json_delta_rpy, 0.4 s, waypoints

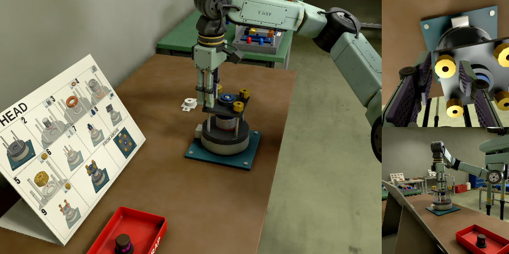R 683 -105 185, 0 0 -100, -19 -98 0, 36. Base. Camera 451 714 643, 28 -79 -55, -95 -32 -1

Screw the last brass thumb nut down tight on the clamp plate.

{"arm": {"position": {"x": 0.1, "y": 0.2, "z": 0.2}, "rotation": {"roll": 0.1, "pitch": 0.0, "yaw": 32.1}, "grip": 0.15}, "base": {"forward": -0.1, "left": 0.0, "turn_left": 0.0}}
